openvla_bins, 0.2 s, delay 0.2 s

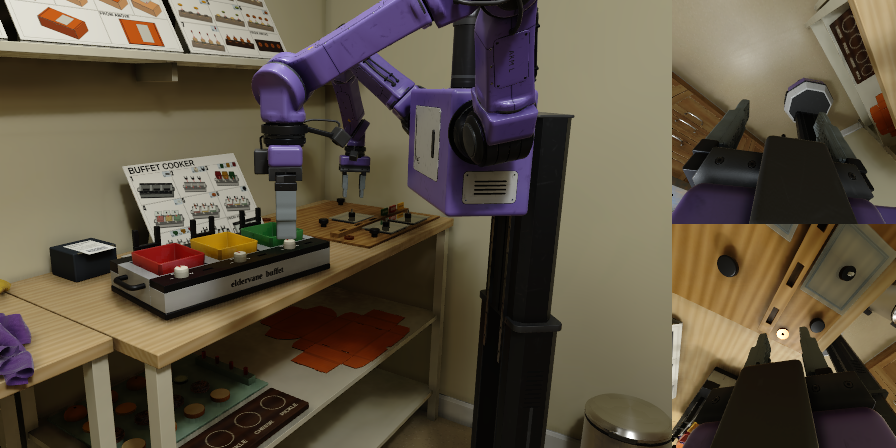R 55 -99 1796, -4 97 23, 99 2 11, 44. L -78 -2 860, -1 97 24, -11 -24 97, 94. Base. Camera 472, 1 -97 -24

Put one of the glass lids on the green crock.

157 141 147 128 128 127 118 128 128 128 128 128 128 255 128 128 128
